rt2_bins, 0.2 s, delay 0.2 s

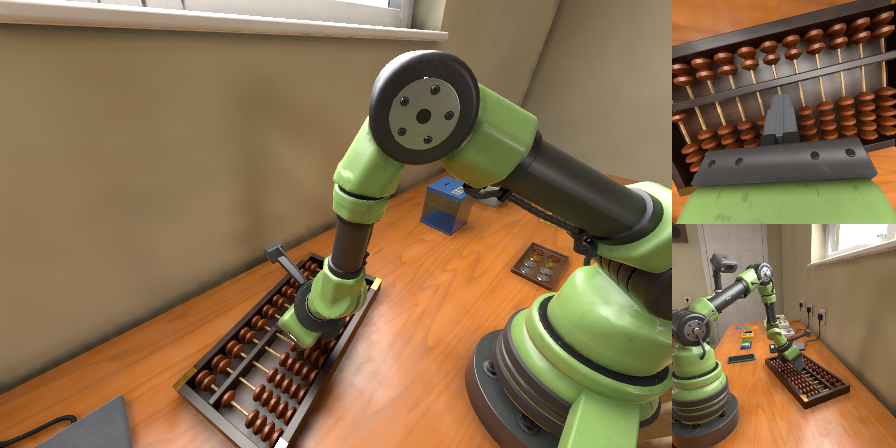R 310 192 47, 55 2 -84, 25 -96 14, 0. Camera 66 321 425, 62 -55 -56, -66 -75 0

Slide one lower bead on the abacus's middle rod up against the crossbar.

0 138 132 129 128 128 128 255
